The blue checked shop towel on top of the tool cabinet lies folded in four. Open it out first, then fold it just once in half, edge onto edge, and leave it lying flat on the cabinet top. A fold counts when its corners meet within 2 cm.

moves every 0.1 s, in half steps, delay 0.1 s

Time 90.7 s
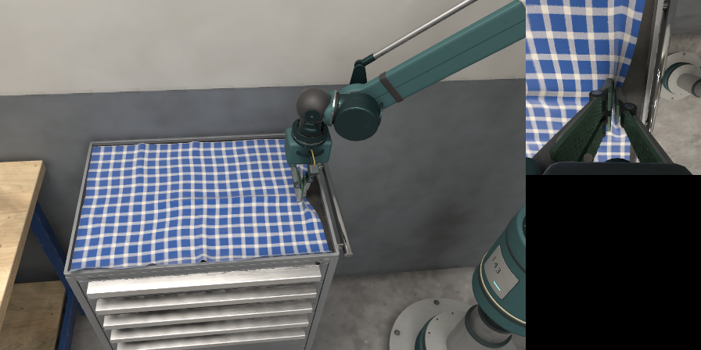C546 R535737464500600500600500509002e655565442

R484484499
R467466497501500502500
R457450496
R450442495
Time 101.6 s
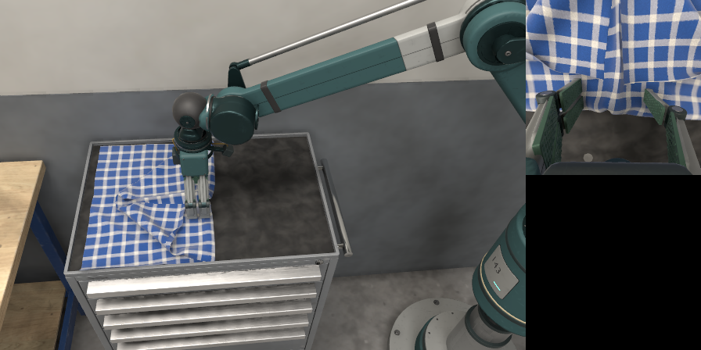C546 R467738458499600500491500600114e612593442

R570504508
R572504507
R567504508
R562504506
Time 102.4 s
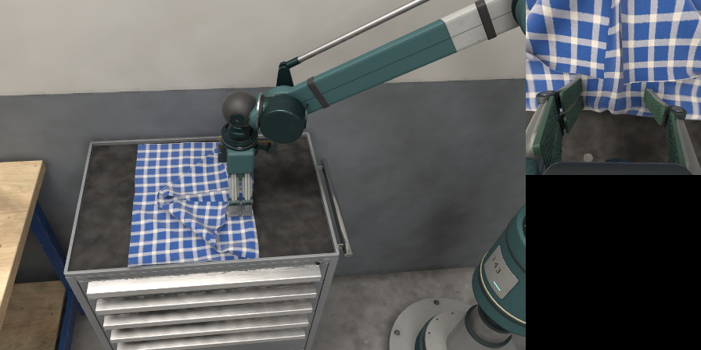C546 R492738460499600499491501600114e627581442

hold
hold
hold
R500508500501500502508
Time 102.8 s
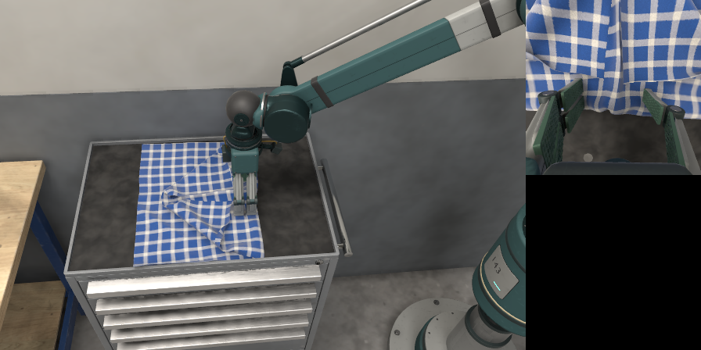C546 R495738460500600499491501600105e628580442

hold
hold
hold
R498480501502506499505
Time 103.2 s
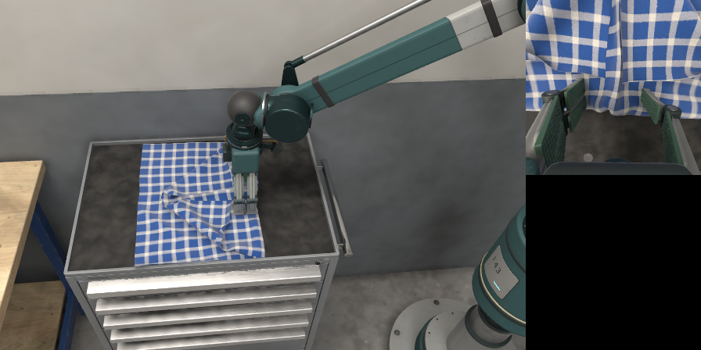C546 R495738460500600499491501600105e628580442

R497452499502512499490
R495434491502518499489
R487438489502526499481
R486458487500540500500
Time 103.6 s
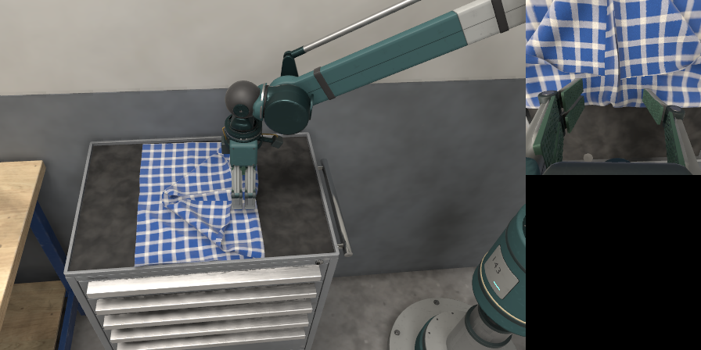C546 R494729460501600500500500600103e631578441

R490480489501550502487
R487492489501556502500
R487492489501556502477
R485496488500556500500
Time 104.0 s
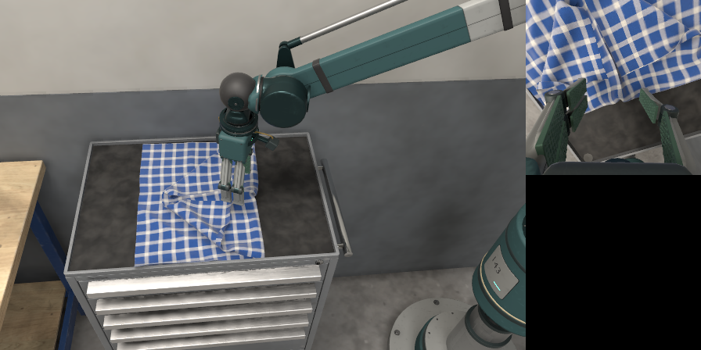C546 R491722457501600501540499591082e632577440

R485496485500556500492
R485496485501556502500
R487496484499556503492
R484496483498556501500
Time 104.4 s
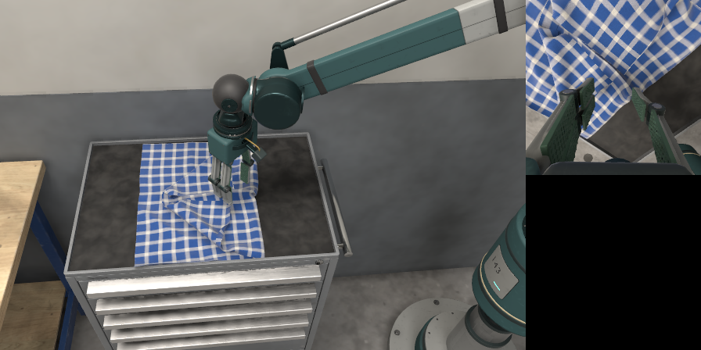C546 R488722454501600501572499570071e631578439

R483498484500556500492
R484498483501556502500
R485498485501556502493
R485496485498554501500
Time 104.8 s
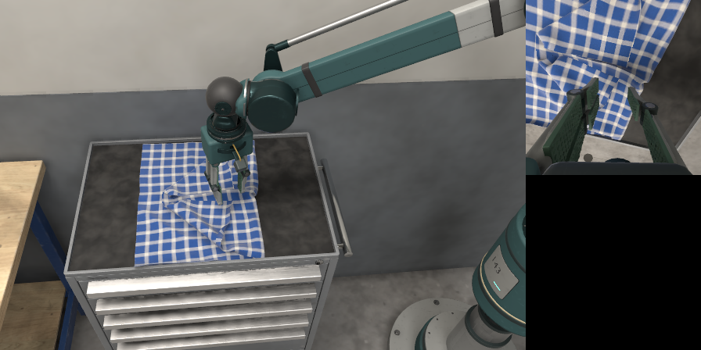C546 R485721450501600501595499532055e629579438

R484498486498550501500
R491498491500532500500
hold
hold
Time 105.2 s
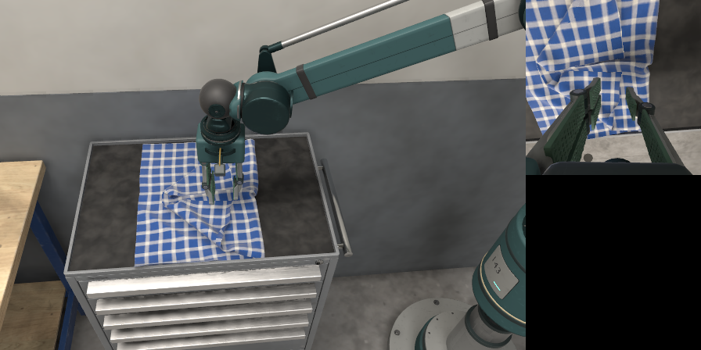C546 R482720447501600501600499497048e627581437

R500500500
R499504498
R496524493499500503500
R494546489
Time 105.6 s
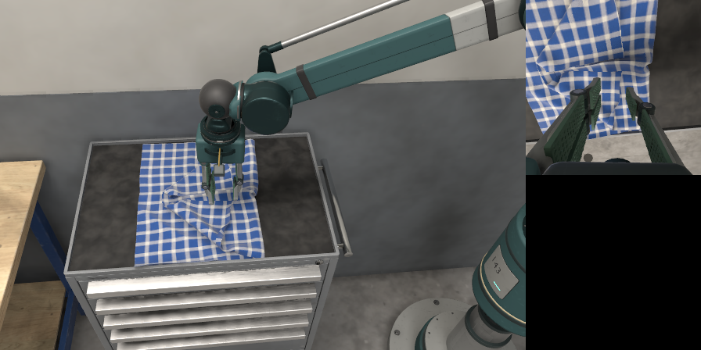C546 R482721447501600501600499497048e627581437

R495554491499498503500
R497550495
R499540498
R500528500
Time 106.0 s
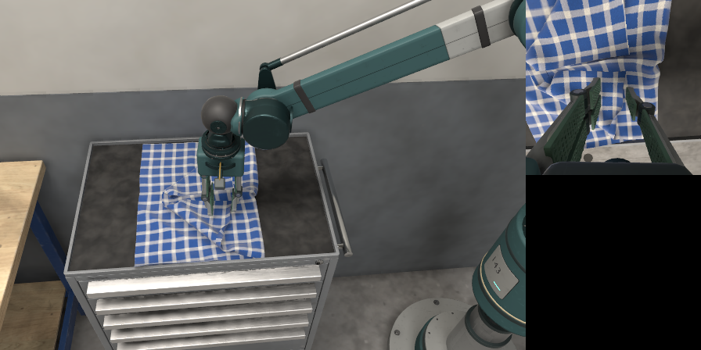C546 R481731446499600500600501498048e623583437

R500514500
hold
hold
hold
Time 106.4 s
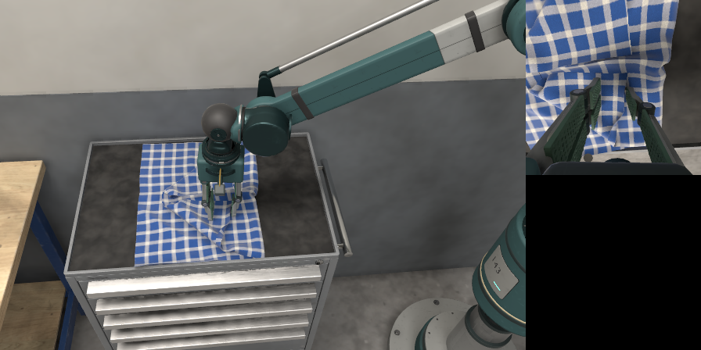C546 R481735445499600500600501498048e621585437

R501500502499502498488
R501500502500502496476
R496500502
R493500499500500500464
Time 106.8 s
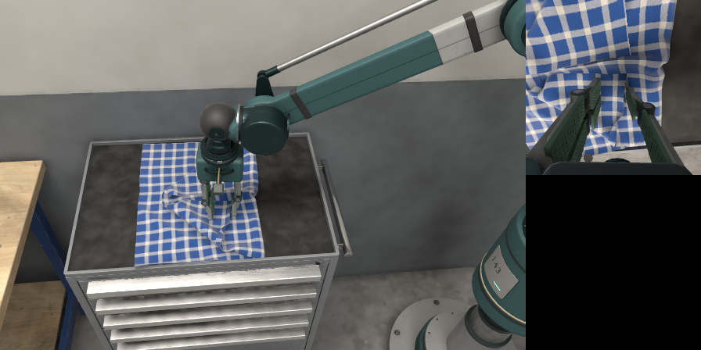C546 R481735446501600500600499497048e620586437

R489500501
R487500500500500500490
R487502500500500500484
R488502499
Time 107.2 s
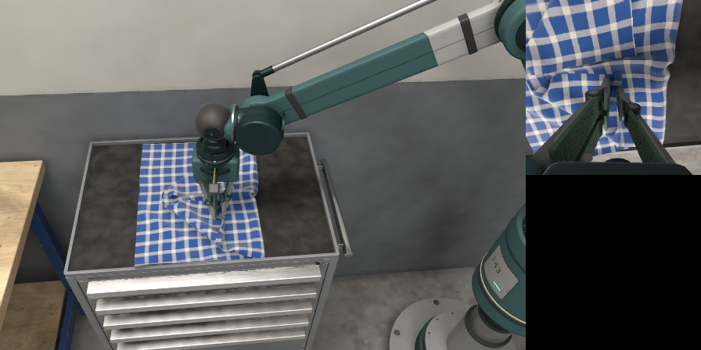C546 R478735446501600500600499497012e618587437

R487502500
R487502500
R489502501
hold
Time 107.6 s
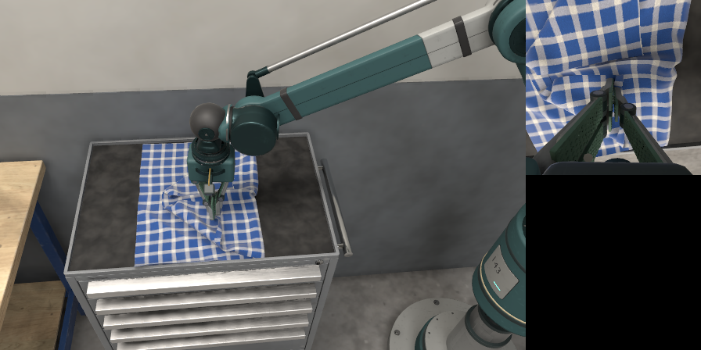C546 R475736446501600500600499497000e616589437

R498500501
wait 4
R500500500500500500517
hold
hold
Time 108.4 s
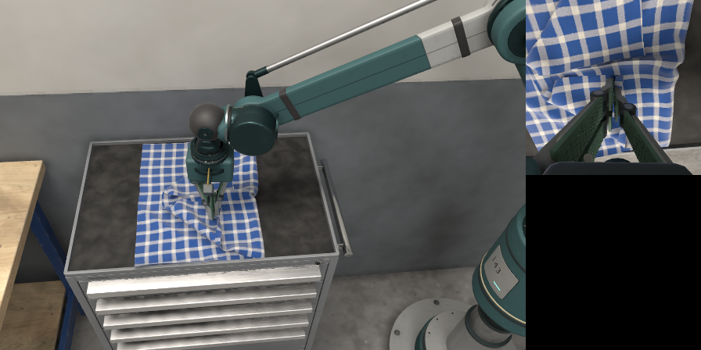C546 R475736446500600500600499497000e616589437

hold
hold
hold
R502500499500500500517
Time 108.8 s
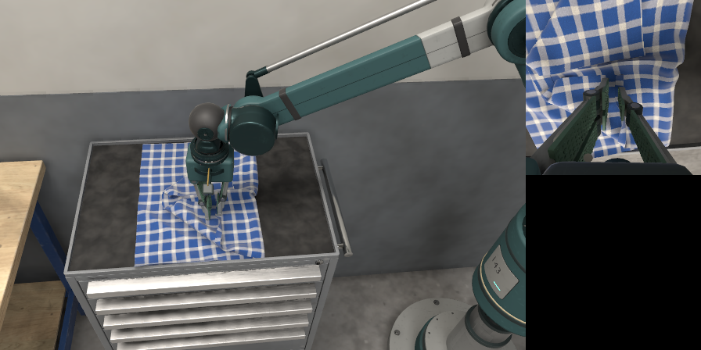C546 R475736446500600500600500497017e616589437

R506500499
R511498499500500500522
R515498499
R518498500
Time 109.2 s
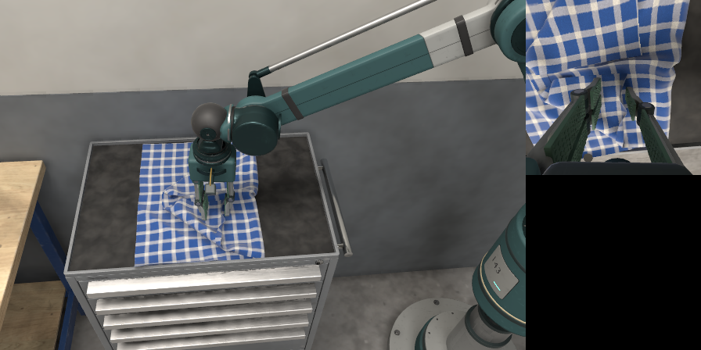C546 R477736446500600500600500497051e617588437

R518498500
R518498500
R515500499
R509500500
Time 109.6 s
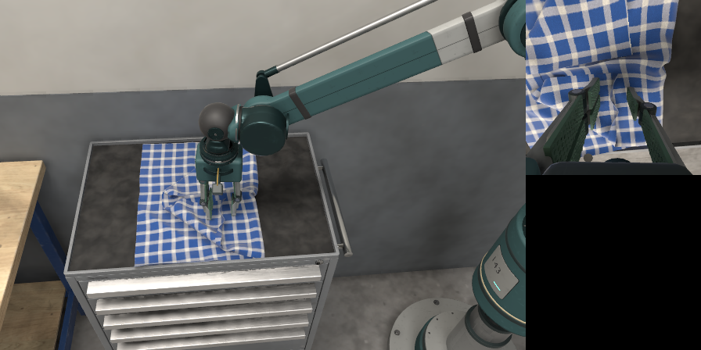C546 R481735446500600500600500497051e621585437

R503500501
hold
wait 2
R500500500500500500487
hold
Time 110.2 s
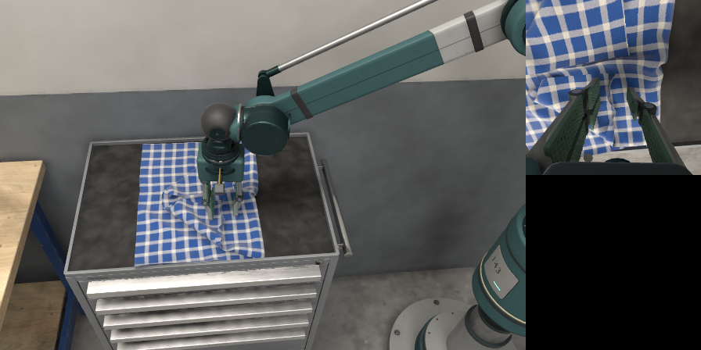C546 R482735446500600500600500497051e621585437

R500502500
hold
hold
hold
R500500500500500500487
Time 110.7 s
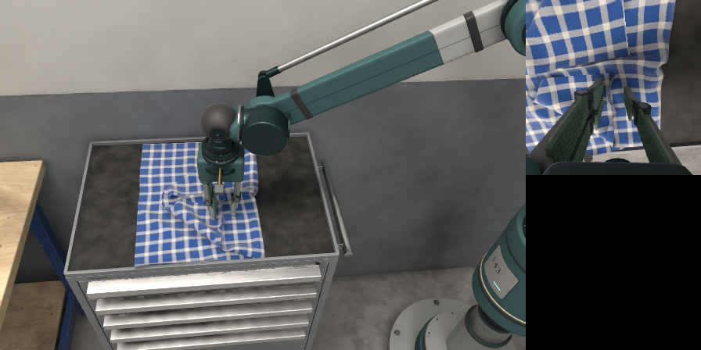C546 R482735446500600500600500497038e621585437

hold
R497500499500500500486
hold
R497502499500500500486
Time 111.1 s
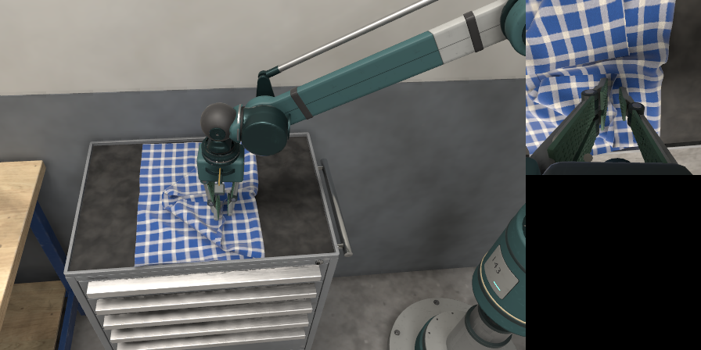C546 R481735446500600500600500497014e620585437

R498502501
R498502501
R497502499
R497504499
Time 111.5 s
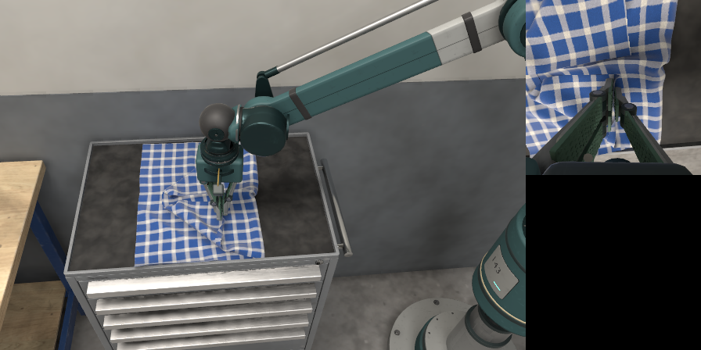C546 R481736446500600500600500497001e620586437

R498502501
R498502501
hold
hold
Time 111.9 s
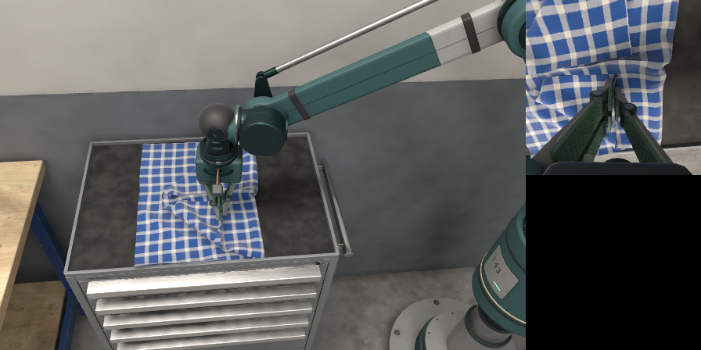C546 R480736446501600500600499497001e620586437

hold
R495488498
R491472496
R490466494
R490468494
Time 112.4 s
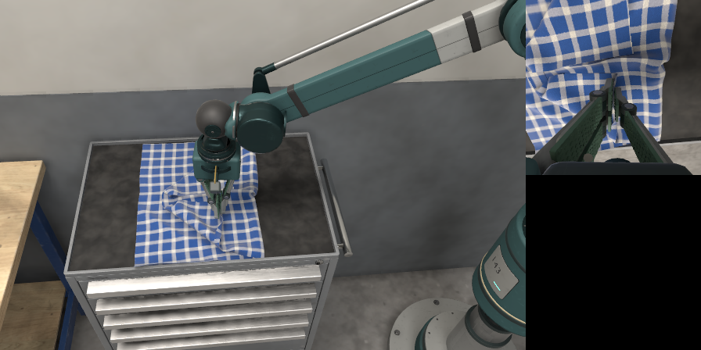C546 R479732445501600500600499497001e620586437

R494482497
hold
hold
hold
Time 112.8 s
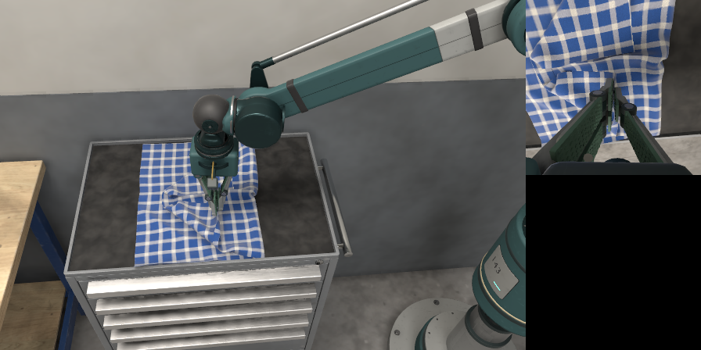C546 R478729444500600500600500497001e621585436

R491486491504486495500
R481474481508470494500
R474474473510466493500
R474478473510466493500
